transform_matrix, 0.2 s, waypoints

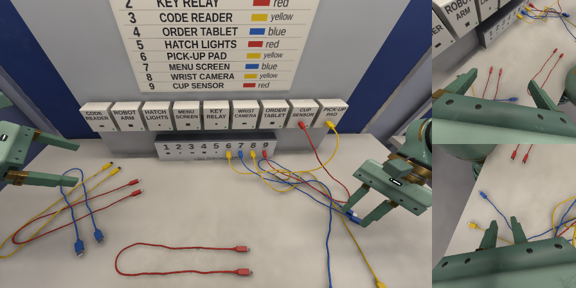R 305 -334 130, -27 41 -87, 84 54 -1, 29. L 424 316 216, 29 -57 -77, -89 -45 0, 110. Base. Head -3 44. Camera 169 -4 504, 72 -4 -70, -5 -100 0
right matrix: -0.464 0.842 -0.274 0.305 0.733 0.539 0.415 -0.334 0.497 -0.008 -0.868 0.130; gripper: 0.029
left matrix: 0.348 -0.891 0.292 0.424 -0.685 -0.454 -0.570 0.316 0.641 -0.001 -0.768 0.216; gripper: 0.110
base: 0.000 0.000 0.000
head: -0.053 0.769

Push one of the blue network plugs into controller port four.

right matrix: -0.667 0.636 -0.388 0.293 0.553 0.772 0.314 -0.357 0.500 -0.005 -0.866 0.126; gripper: 0.032
left matrix: 0.354 -0.888 0.294 0.425 -0.683 -0.460 -0.567 0.316 0.639 0.000 -0.769 0.215
base: 0.000 0.000 0.001
head: -0.058 0.762
